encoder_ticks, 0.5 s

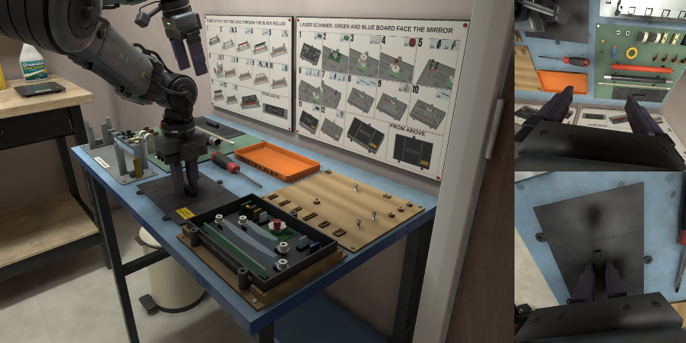R joints -19 -6 -43 78 38 -62 98, 189 6 14, 0 0 -100, 100 -4 0, 22. L joints -22 0 -5 125 -34 -93 31, 323 170 235, 19 -2 -98, 12 99 0, 94. Torso joints 728. Base. Camera -147 -679 385, 56 72 -41, 78 -62 -3
1836,1984,1562,2934,2480,1338,3165,22,1799,2043,1997,3471,1657,992,2401,94,728,0,0,2048

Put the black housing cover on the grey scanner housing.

1837,1983,1565,2933,2477,1339,3166,0,1799,2042,1997,3471,1657,992,2401,94,728,0,0,2048
